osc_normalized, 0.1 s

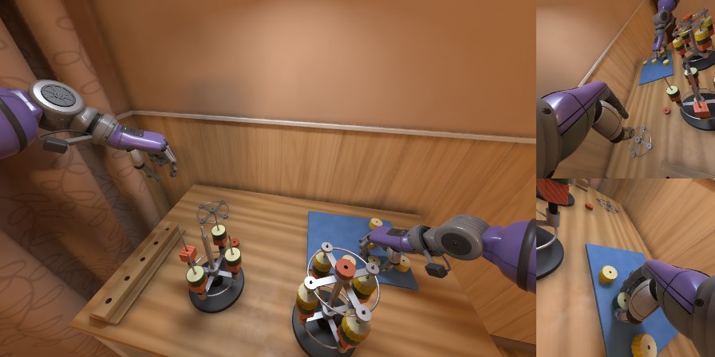R 429 -294 40, 0 0 -100, 80 60 0, 30, tips 16 24 124, 24 69 125, 6 69 125, -10 41 58. L 524 261 261, 13 -10 -99, -36 92 -14, 10, tips 15 -29 124, 15 -65 125, 7 -43 74, -10 -40 66. Base. Camera 114 0 535, 82 0 -57, 0 -100 0

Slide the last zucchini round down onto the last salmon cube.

[-0.001, -0.002, 0.066, 0.000, 0.000, 0.000, 0.69, 0.000, 0.000, 0.000, 0.001, -0.006, 0.003, 0.000, 0.000, 0.000, 0.000, 0.000, 0.000, 0.000, 0.000, 0.000, 0.000, 0.000, 0.000, 0.80, 0.000, 0.000, 0.000, 0.000, 0.000, 0.000, 0.000, 0.000, 0.000, 0.000, 0.000, 0.000, 0.000, 0.000, 0.000]
